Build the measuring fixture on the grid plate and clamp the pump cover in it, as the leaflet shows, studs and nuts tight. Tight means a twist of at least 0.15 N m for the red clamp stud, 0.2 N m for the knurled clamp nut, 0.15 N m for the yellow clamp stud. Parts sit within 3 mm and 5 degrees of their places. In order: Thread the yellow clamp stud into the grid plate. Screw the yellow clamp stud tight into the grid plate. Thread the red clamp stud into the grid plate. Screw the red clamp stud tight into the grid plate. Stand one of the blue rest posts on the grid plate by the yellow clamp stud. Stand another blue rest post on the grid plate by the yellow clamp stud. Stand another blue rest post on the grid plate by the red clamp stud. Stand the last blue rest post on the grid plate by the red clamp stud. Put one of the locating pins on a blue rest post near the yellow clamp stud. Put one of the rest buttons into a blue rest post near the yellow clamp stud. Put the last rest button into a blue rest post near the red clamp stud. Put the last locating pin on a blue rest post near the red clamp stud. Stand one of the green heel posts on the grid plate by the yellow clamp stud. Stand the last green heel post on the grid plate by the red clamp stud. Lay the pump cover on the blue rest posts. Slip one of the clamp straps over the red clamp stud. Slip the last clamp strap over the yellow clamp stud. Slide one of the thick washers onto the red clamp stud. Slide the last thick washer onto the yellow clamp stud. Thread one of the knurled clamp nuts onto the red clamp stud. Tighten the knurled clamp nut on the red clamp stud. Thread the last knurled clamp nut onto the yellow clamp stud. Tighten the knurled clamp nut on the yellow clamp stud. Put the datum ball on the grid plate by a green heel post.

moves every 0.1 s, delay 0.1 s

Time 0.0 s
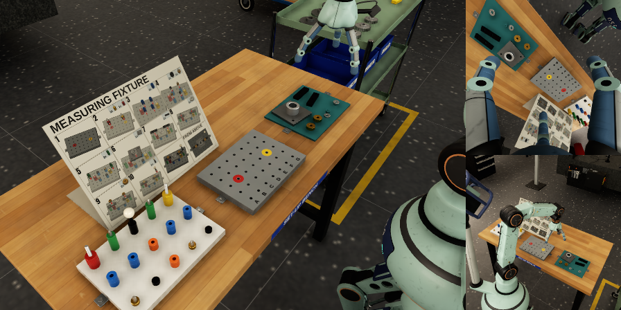C543 R560616468500600500459500409142t500418647i571541647m429541647e602533394

hold
B501502496
B504508485
B509517471
B513524459
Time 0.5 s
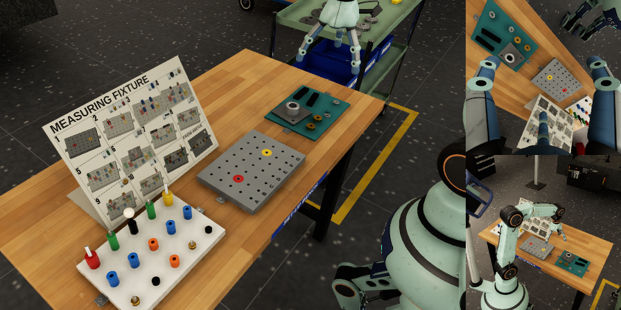C543 R562616468500600500455500410142t500418647i571541647m429541647e599533392

B515528451
B516530447
B516529448
B514526455
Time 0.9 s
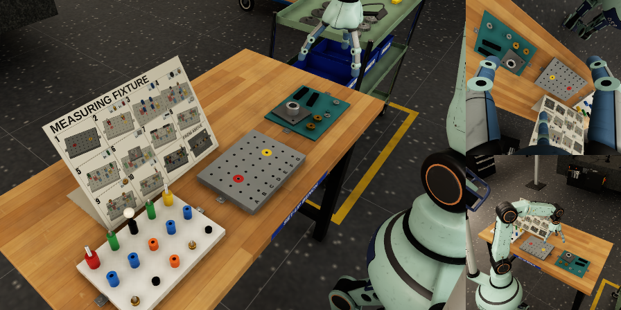C543 R563616466500600500442500418142t500418647i571541647m429541647e590533386

B511521463
B507513476
B503505489
hold
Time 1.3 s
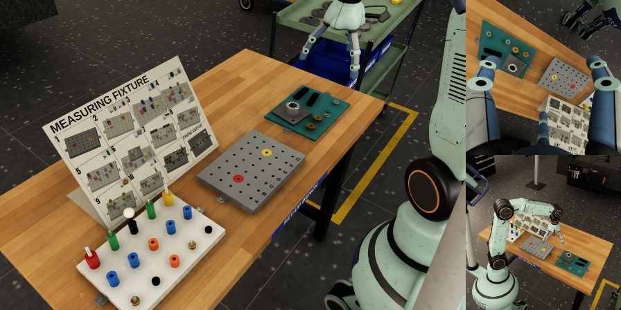C543 R564616465500600500436500423142t500418647i571541647m429541647e585533384

hold
hold
hold
hold
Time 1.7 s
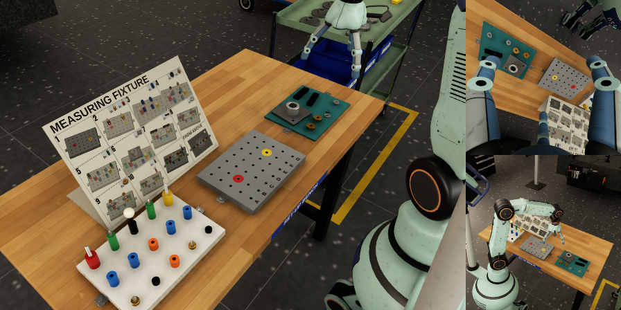C543 R564616466500600500436500423142t500418647i571541647m429541647e585533384

hold
R498493499t500505500i495497500m505497500
R494487496t500512500i490494500m510494500
R482492489i490494500m510494500
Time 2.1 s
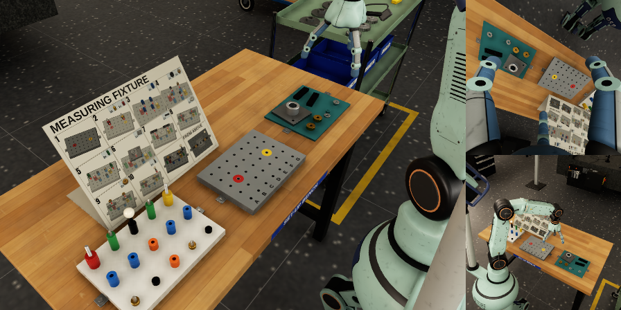C543 R563613465500600500436500423135t500424647i566538647m434538647e585533383

R469502482500499500500t500509499i491495499m509495499
R461510478500496500500t500506500i491495500m509495500
R456515475500494500500t500506500i490495500m510495500
R455518474500494501500t500506500i490494500m510494500
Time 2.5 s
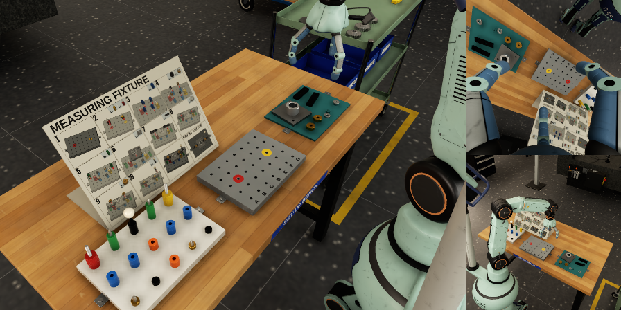C543 R550616458501600501439501421113t500433647i555532647m445532647e584533380

R455520474499493501500t500507500i490494500m510494500
R456520475499492501500t500508500i490494500m510494500
R455520475500491501500t500508500i490494500m510494500
R455520475500491501500t500508500i490494500m510494500
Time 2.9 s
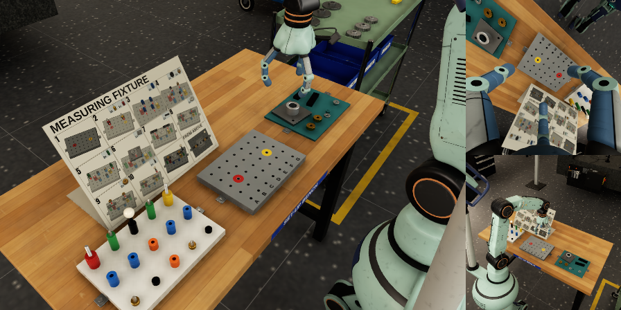C543 R528625446501600501450501414086t500444647i542524647m458524647e580534382

R455521474499491501500t500508500i490494500m510494500
R455521475499490501500t500509500i489494500m511494500
R454520475500490501500t500511500i489494500m511494500
R454520475500491501500t500512500i495497500m505497500
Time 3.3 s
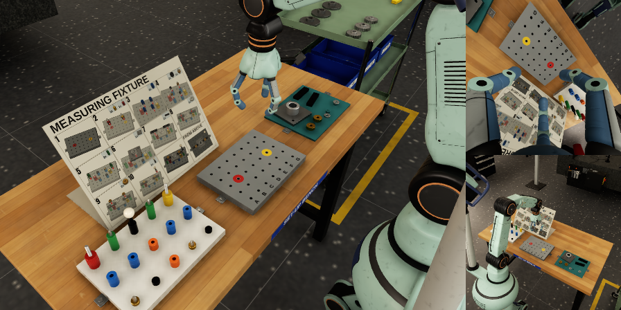C543 R508634435501600500463501407060t500455647i530517647m470517647e571537385

R455520475500490501500t500512500i495497500m505497500
R455520475499491501500t500512500
R455521475499491501500t500503499i495497498m505497498
R455522475500492501500t500509497i485491494m515491494
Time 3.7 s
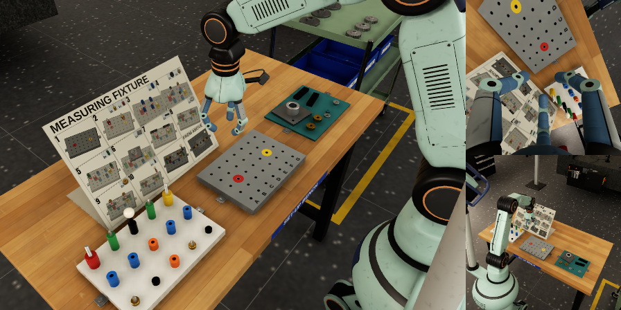C543 R491641425501600500474500403044t500468647i525515647m475515647e561541387

R455524475500493501500t500504499i496498499m504498499
R457526477500494501500t500512497i489494496m511494496
R459529478500495501500t500500502i507504503m493504503
R461534479499496501500
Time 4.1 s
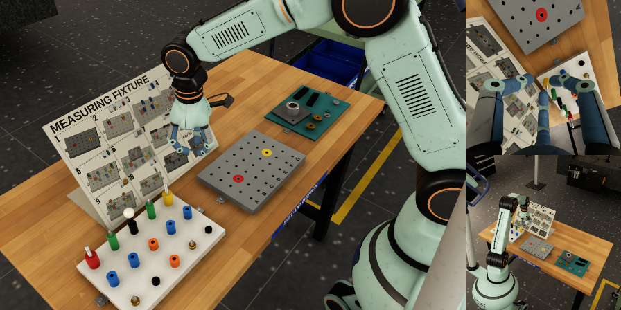C543 R470654414501600501485501401023t500476644i515509643m485509643e542552388

R465538481i509505503m491505503
R471544484
R478547487
R487541493
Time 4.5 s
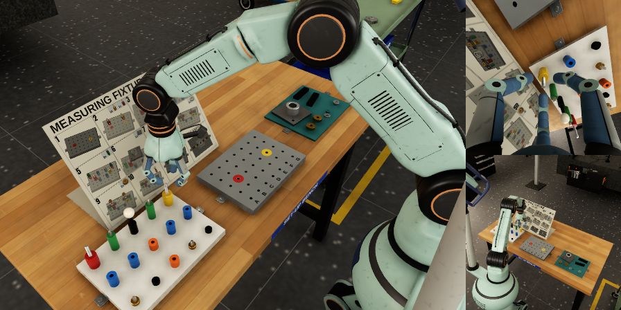C543 R457672407501600500486500401039t500472647i524514646m476514646e529564388

R495532498
R499519500
R500509501
hold
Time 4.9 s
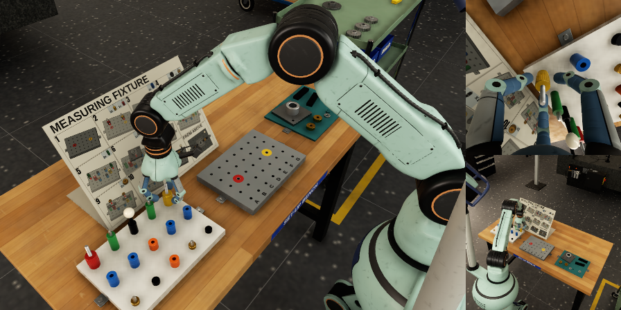C543 R455681406500600500486500401039t500472647i524514646m476514646e525569388

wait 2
R500501500t500505500i496498500m504498500
R500502501
Rt500506500i496498500m504498500
Rt500506500i496498500m504498500
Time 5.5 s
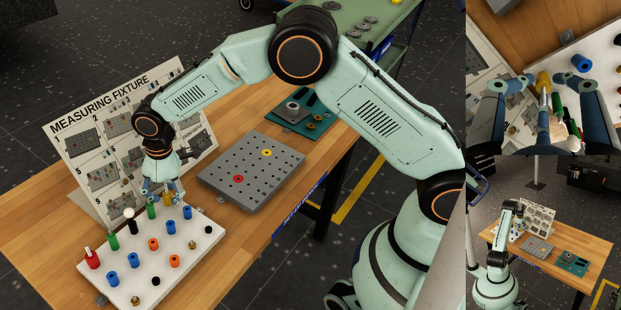C543 R455682406500600500486500401032t500477647i521512646m479512646e525570389

R499500500t500505500i496498500m504498500
Rt500505500i496498500m504498500
Rt500506500i496497500m504497500
Rt500500499i501500500m504497500
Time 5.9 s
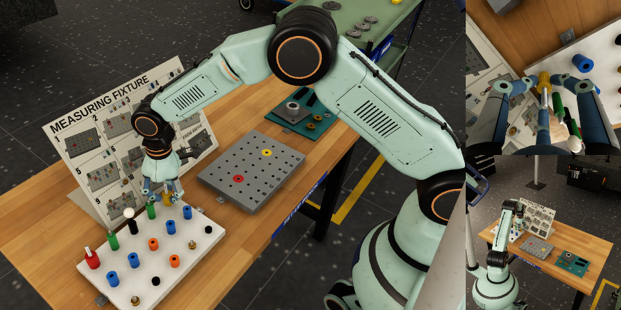C543 R455682407500600500486500401024t500482647i518511647m482510646e525570389

Ri501500500m504497500
Rt500506497i494496497m504497497
R500499500t500513495i486492493m510494494
R501495500t500515494i483490491m513493492
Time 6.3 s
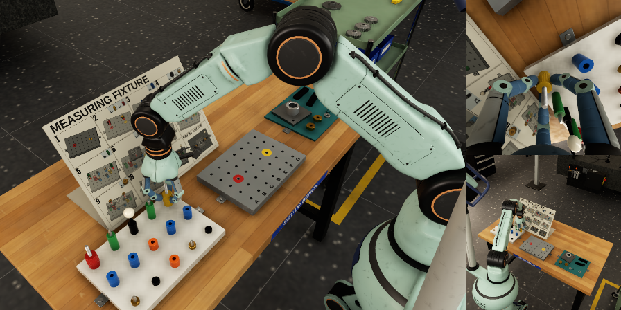C543 R455682406500600500486500401022t500482646i518511647m485508647e525570389

R501489500t500513495i484490492
R501484500
R506477504
R514473510500499500500i485489492
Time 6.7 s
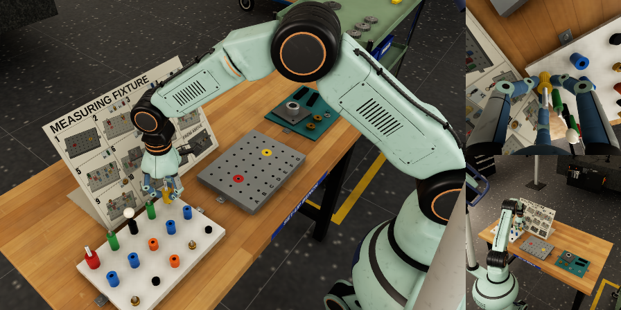C543 R455678407500600500486500401019t500484647i517511647m485509646e526568388

R526477519500496500500t500513493i483488490m515491491
R536486526500494500500t500515493i481487489m517490490
R541493530500491500500t500517491i479486487m519489488
R543499531500488499500t500516492m519489489
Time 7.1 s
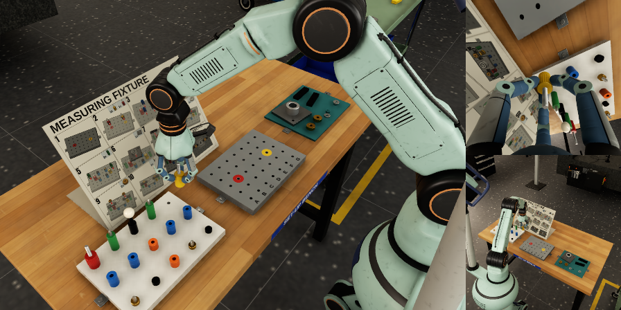C543 R468668415499600500493500400019t500485646i517511647m486509646e538556392

R542501531501486499500
R541500531501486499500
R543499532500485499500
R543500533500485500500
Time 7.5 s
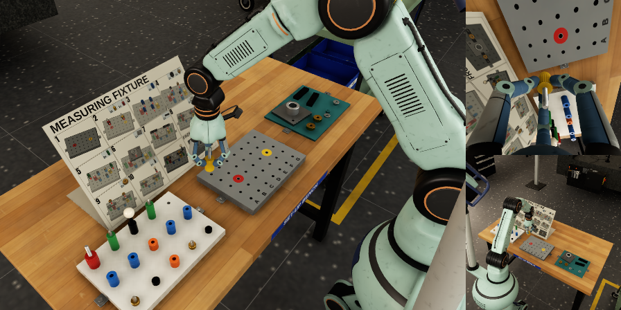C543 R487668429500600500514500401018t500485646i517510646m486509646e548551396

R543500532500486500500
R543499532501486499500
R541500531501488499500
R541503530500490499500
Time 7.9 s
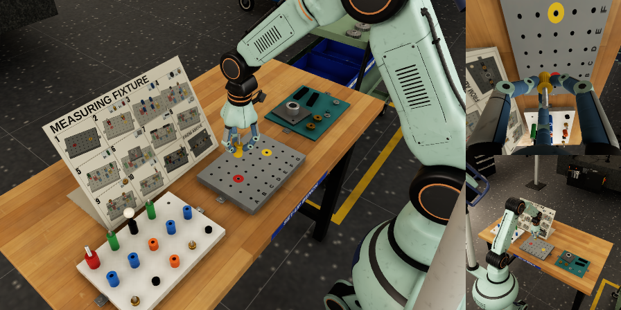C543 R504668441499600500533500405018t500485646i517510646m486509646e554548399

R540510529500493499500
R535516526501496500500
R523521516
R511521507
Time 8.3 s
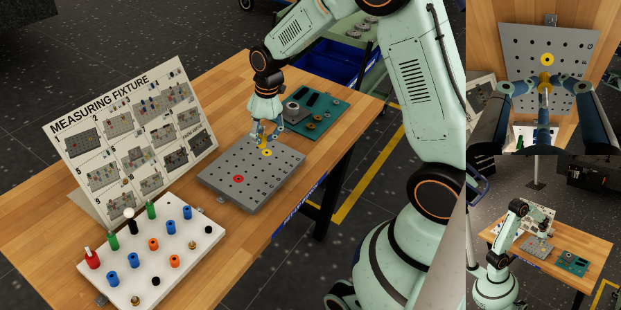C543 R522674454499600500543500410018t500485646i517510646m486509646e560549407

R503515503500500499500
R501507501
R500503500
hold
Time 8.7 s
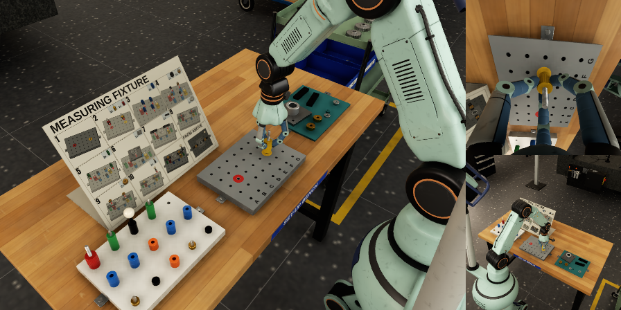C543 R524679455500600500543500410018t500485646i517510646m486509646e559551409

hold
hold
hold
R500500502
R500501502
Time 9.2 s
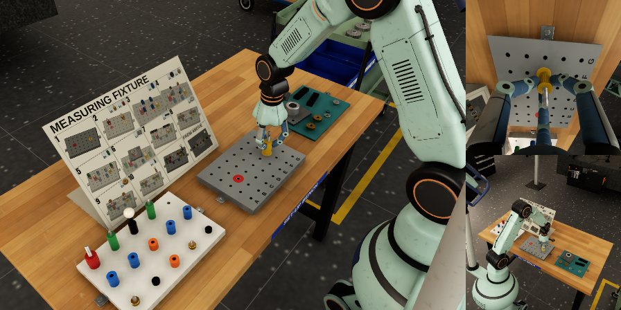C543 R523679455500600500543500410018t500485646i517510646m486509646e558552409

R500503501
R500504500t501516492i479485487m519490489
R500505500
hold
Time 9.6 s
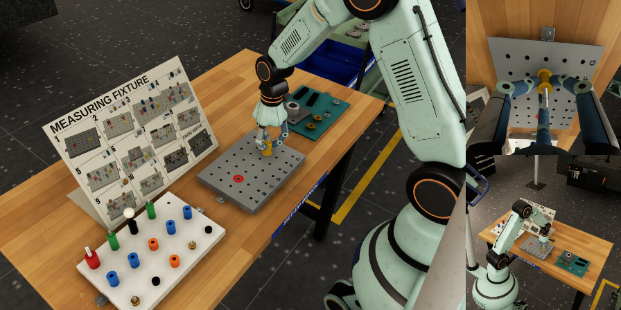C543 R523680456500600500543500410018t500485646i517510646m486509646e558552410

R500500500
hold
R500500500
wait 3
R500500500500514500500
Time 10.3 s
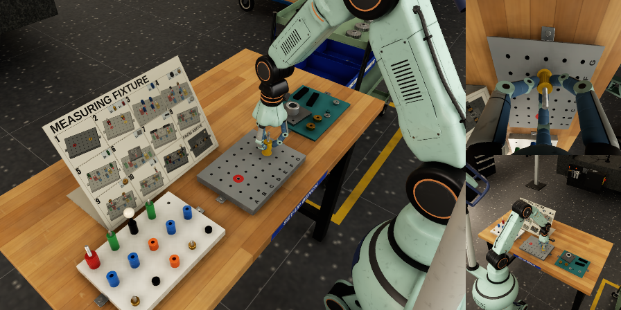C543 R523680456500600500543500410018t500485646i517510646m486509646e558552410

R500501500500531500500
R501501500500544500500
R501501500500553500500
R501501499500557500500
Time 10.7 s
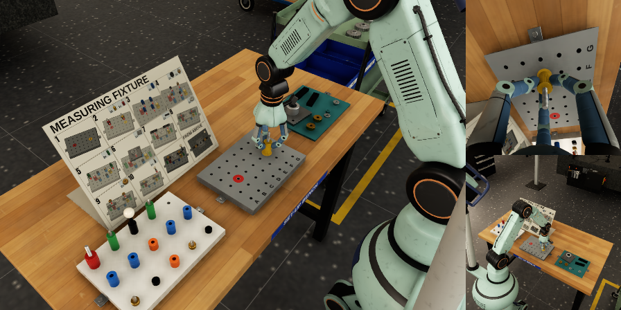C543 R524680456500600500505500400018t500484646i517509646m486509646e558552410

R500501499500559500500
R500501499500559500500
R500501499500557500500t501516492i478488487m518490489
R499501499499557501500
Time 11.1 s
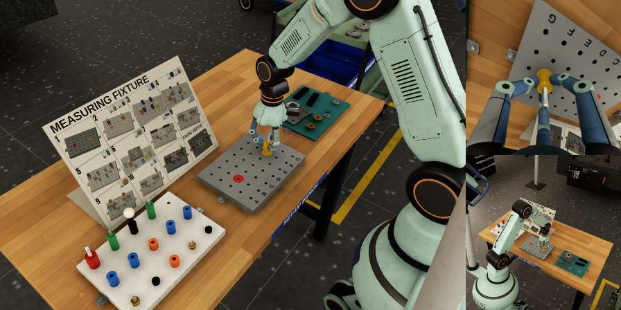C543 R524680456500600501426501432018t500484647i518509646m486509646e558552410

R499501499499559501500
R499501499500559500500
R498501499500559500500
R498501499500559501500
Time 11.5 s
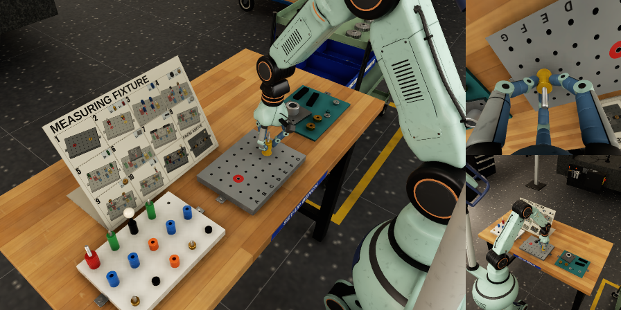C543 R524680456500600500403500523018t500484647i517509646m486508646e558552410

R498501500500558501500
R498501500500558500500
R497501500500557500500
R497501501500558501500
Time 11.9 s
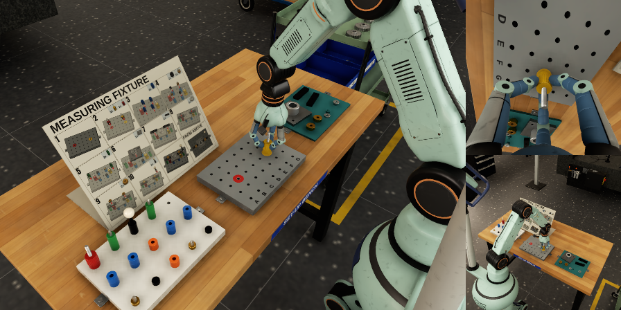C543 R525680455500600500445500584018t500484647i517509646m486508646e558552410

R498501501501558501500
R498501501501558500500
R498501502500559500500
R498501502500559501500
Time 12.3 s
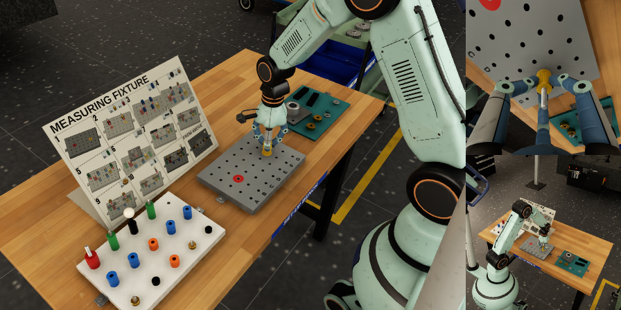C543 R524680455500600500539500592018t500484647i516509646m485508646e558552410

R498501502501557500500
R498500502501557500500
R499499502500558500500
R499498502500559500500t501517492i480487488
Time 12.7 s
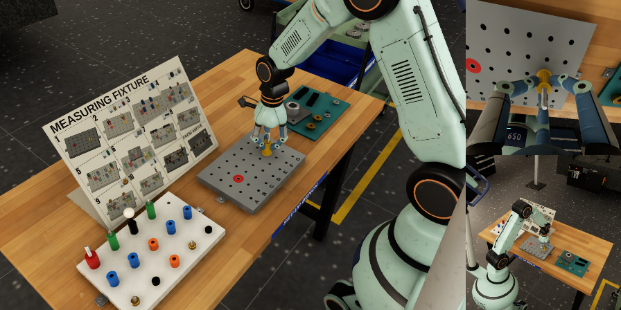C543 R524680455500600500595500530018t500484647i516510646m485508646e558552410

R500497502501559500500t501517492
R500497502501558500500t501517492
R500498502500554500500t501517491
R500498501500533500500t501516492i479487487
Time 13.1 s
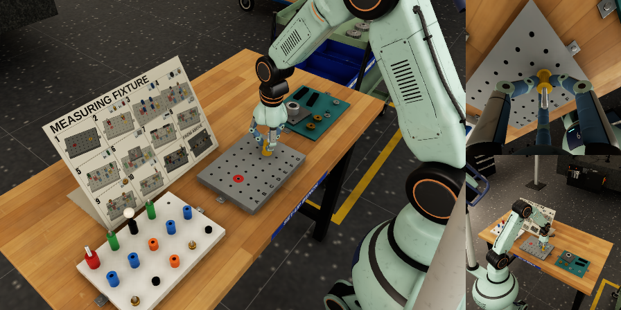C543 R524680455500600500584500446019t500484647i517510646m485509646e558552410

R501497501501512500500t501516492
Rt501516492
Rt501516492
R501500500500500500500t501516492
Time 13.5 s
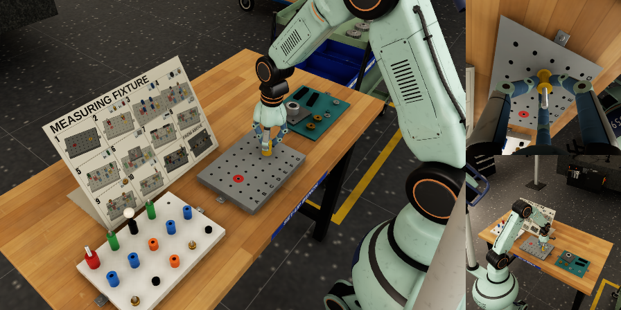C543 R524680455500600500572500430019t500484647i517510646m485509646e558552410

Rt501516492
Rt501516492
Rt501516492
R500500500500500500500t501516492
Rt501516492
Rt501516492i479488487m519489488
Rt501516492
Rt501515492i480488488m518490489
R501499500500495500500t501507497i490494496m509495496
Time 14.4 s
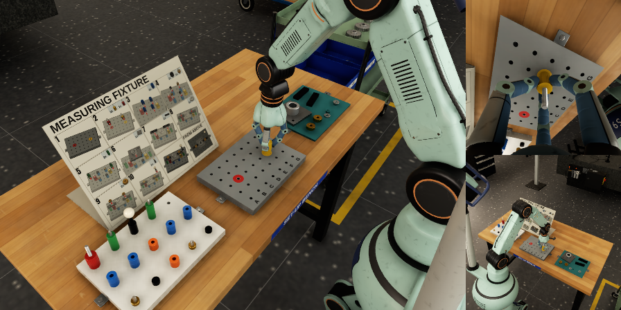C543 R524680455500600501571501430018t500484647i517510646m486509646e558552410

R501498501500487500500t500499500i500500501m500501500
R501497501500472500500t500498500i502501500m498502500
R500498501500454500500t500496500i504501500m497503500
R500500500500444499500t500493499i506502499m497503499
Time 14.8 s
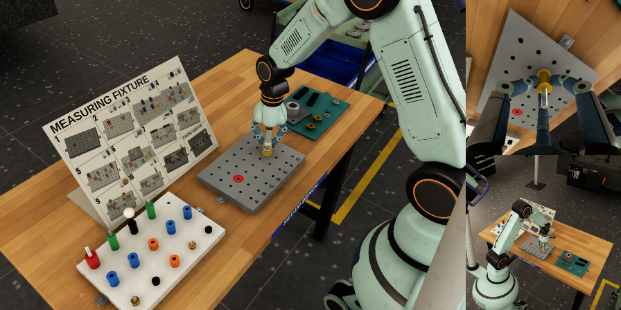C543 R524680455500600501590501456023t500482647i518511647m482510647e558552410

R501501500500441499500i503502500m496503500
R500501500500440500500t500497500i501501500m498501500
R500501500499441500500i499500500
R501502500500440500500
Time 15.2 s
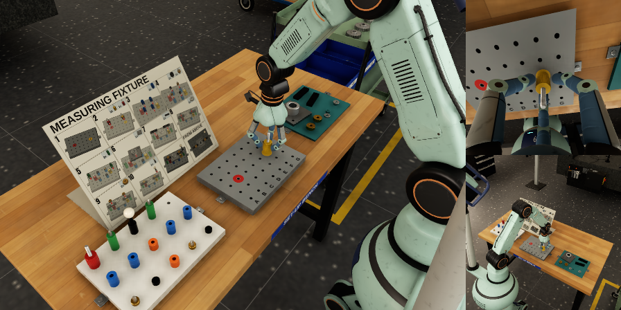C543 R524680455500600501595500530033t500476646i522512647m479512646e558552410

R501502501500440500500
R500501500500440500500
R500501500500439500500
R500501500500440500500
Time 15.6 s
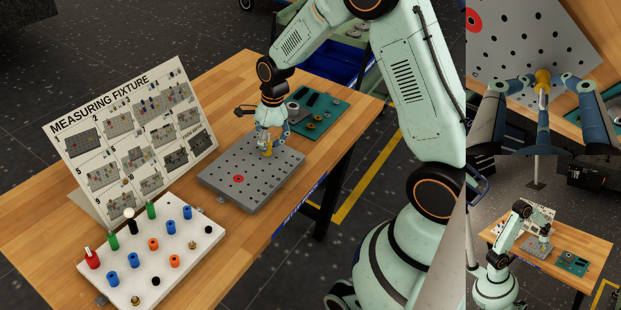C543 R524681455500600500525500597032t500476647i521512647m479512646e558552410

R500500500500440500500
R500500500500440500500
R500500500500441500500
R500500500500441499500
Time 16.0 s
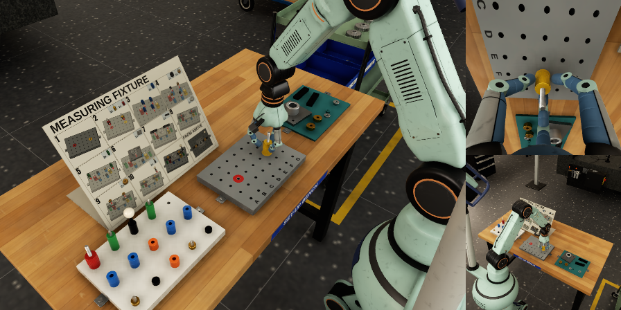C543 R524681456500600500448499586032t500476647i521512647m479512646e558552410

R500500500500439499500
R500500500500440500500
R500500500500441500500
R500500500500441500500
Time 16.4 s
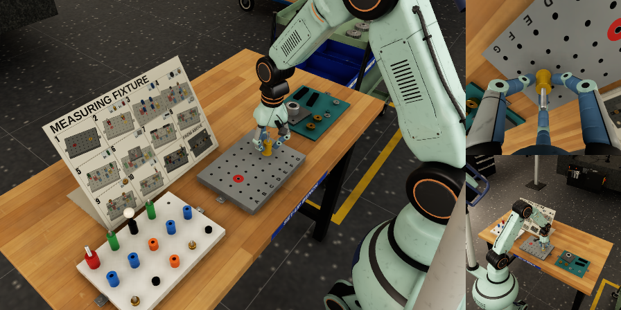C543 R524681456500600500401500514032t500476647i521512647m479512646e558552410

R500500500500440500500
R500500500500441500500
R500500500500440500500
R500500500500441500500
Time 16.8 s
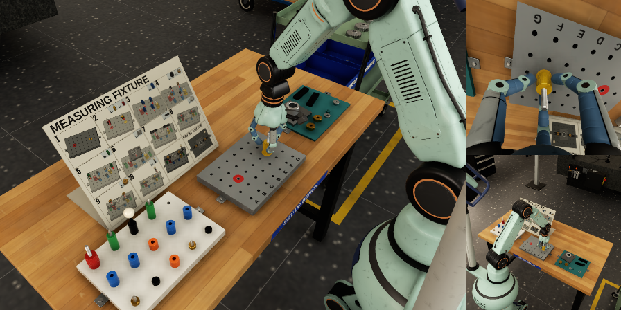C543 R524681456500600500435500424032t500476647i521512647m479512646e558552410

R500500500500440500500
R500500500501441500500
R500500500501441500500
R500500500500455500500
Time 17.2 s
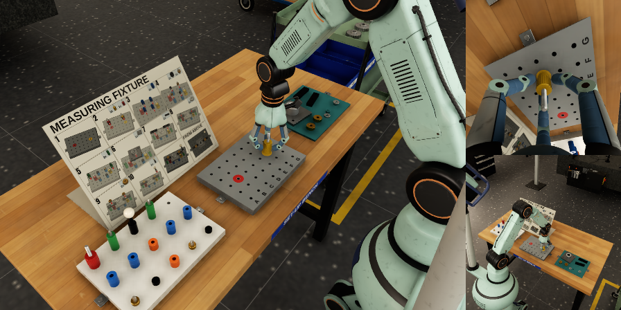C543 R524681456500600500518500402032t500476647i521512647m479512646e558552410

R500500500500479500500
hold
hold
R500500499t500505500i496497500m504498500
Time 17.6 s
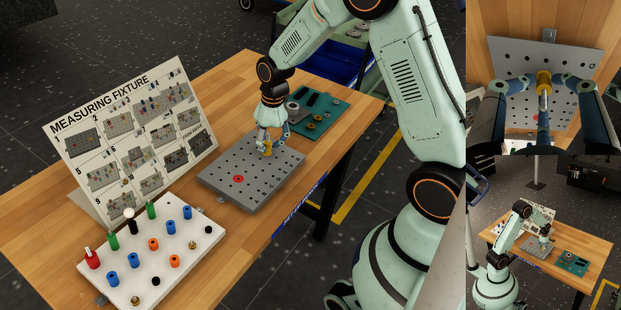C543 R524681456500600500547500411032t500476647i521512647m479512646e558552410

hold
R500500499t500506500i496497500m504498500
R500499499500502500500t500505500i495498500m504497500
R500500499500508500500t500501500i495498500m504497500
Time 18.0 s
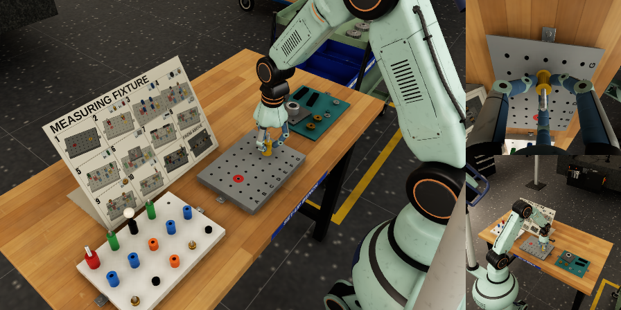C543 R524681455500600500546500411023t500481647i517510647m483510646e558552410

R501500499500516500500i499500499m504497500
R501500500499532500500t500507497i492496496m506496497
R500500500499547500500t500514494i486492492m512493493
R500500500500554500500t500516493i485491492m513492492
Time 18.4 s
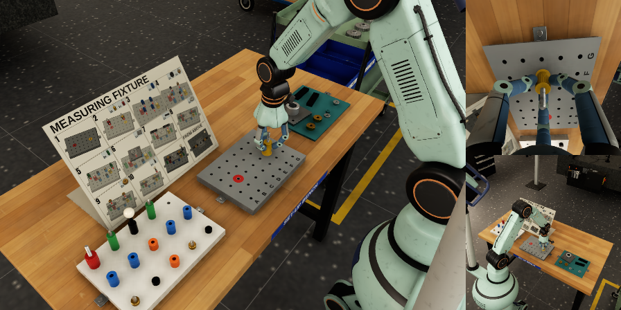C543 R524681455500600500512500401020t500481647i516509647m485509647e558552410

R500500500500556500500t500516492i484490491m514490491
R500500500500556500500t500517492i483489490m516489490
R500500500500555500500t500517491i482489489m517488489
R500500500500555500500i482488489
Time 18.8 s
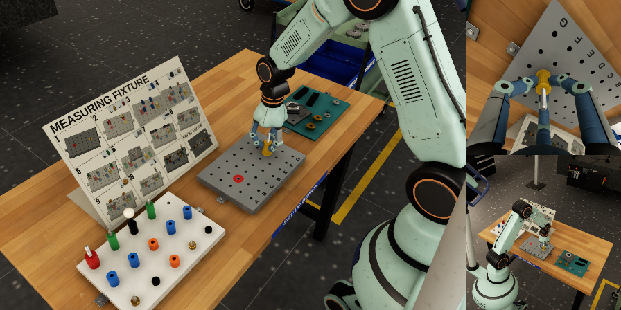C543 R524681455500600500442500418019t500482647i515509646m486509646e558552410

R500500500500556500500t500517492m516488489
R500500499499556500500
R501500499499555500500
R501500500500556500500
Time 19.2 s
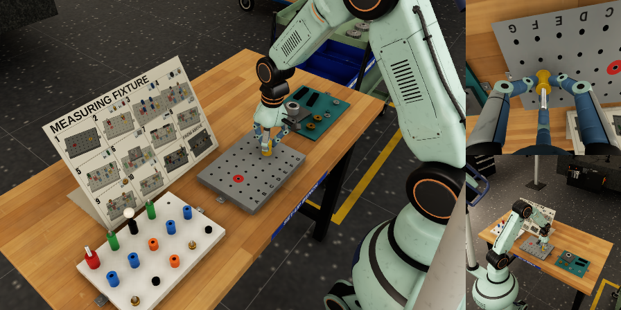C543 R524681455500600500401500488019t500482647i515509646m485509646e558552410

R500500500500556500500
R500500500500556500500
R500500500500556500500
R500500500500556500500
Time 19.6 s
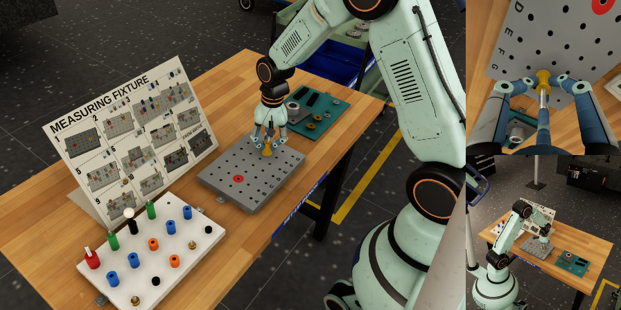C543 R524681455500600500432500573019t500483647i515509646m485509646e558552410

R500500500500555500500i483487490
R500500500500557500500
R500499499500557500500
R500499499500555500500
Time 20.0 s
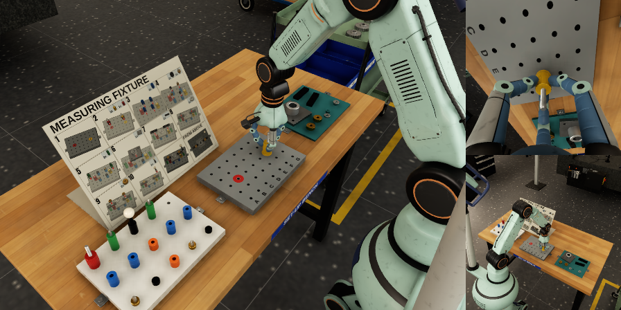C543 R524681455500600500509500600019t500483647i515509646m486509646e558552410

R500500500500555500500i483487489m516487489
R500500500500556500500
R500500500500556500500
R500500500500556500500
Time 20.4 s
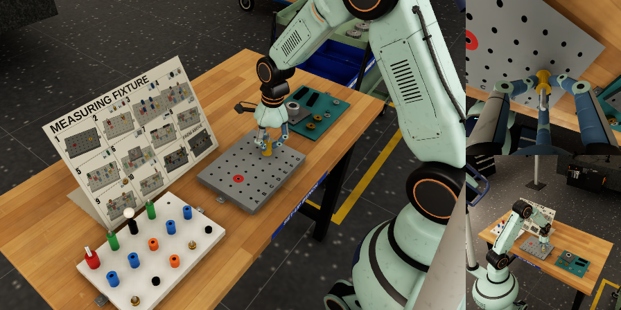C543 R524681455500600500572500569019t500483647i515509646m486509646e558552410

R500500500500555499500
R500500500500555499500m515486490
R500500500500555500500
R500500500501556500500
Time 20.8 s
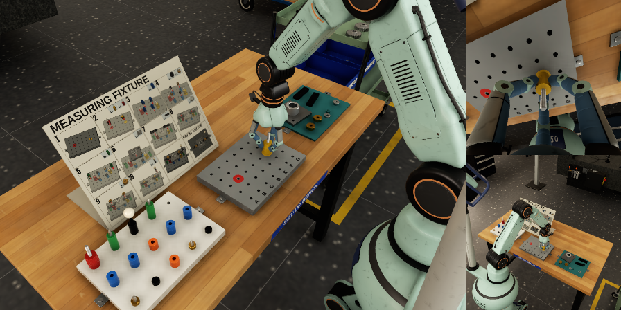C543 R524681455500600500598500482019t500482647i515509646m485509646e558552410

R500500500500552500500
R500500500500532500500
R500500500500511500500
Rt500515493i487488492m513488492
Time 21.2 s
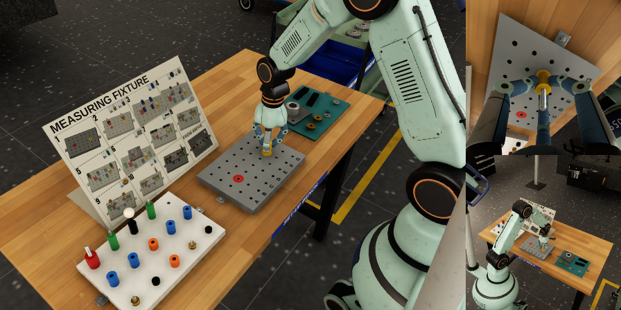C543 R524681455500600500572500431019t500482647i515509646m485509646e558552410

Rt500513494i490490494m510490494
R500500500500499499500t500510496i492493496m507492496
R500500500500493499500t500503499i497497499m503497499
R500500500500483500500t500499500i501500500m499500500
